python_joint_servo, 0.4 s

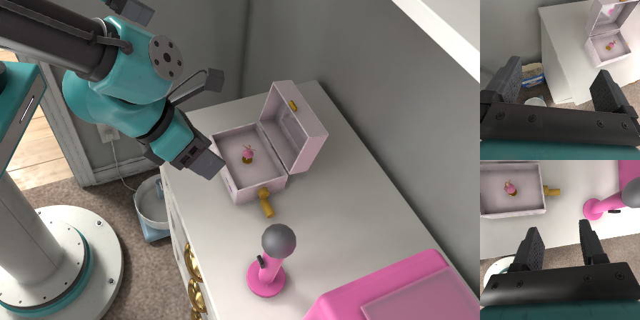R joints -14 28 112 96 -21 49, 598 -118 195, 64 6 -76, 44 -84 31, 49. L joints -20 9 145 44 -41 136, 453 210 243, 87 0 -50, 0 -100 0, 94. Camera 642 -483 694, 2 59 -81, 100 7 7
right.servo_j([-0.240, 0.484, 1.950, 1.682, -0.363, 0.852])
right.gripper.move(0.049)
left.servo_j([-0.347, 0.152, 2.528, 0.776, -0.712, 2.381])
left.gripper.move(0.094)

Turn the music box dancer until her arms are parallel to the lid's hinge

right.servo_j([-0.258, 0.656, 1.804, 2.050, -0.341, 0.648])
left.servo_j([-0.347, 0.151, 2.528, 0.773, -0.711, 2.382])
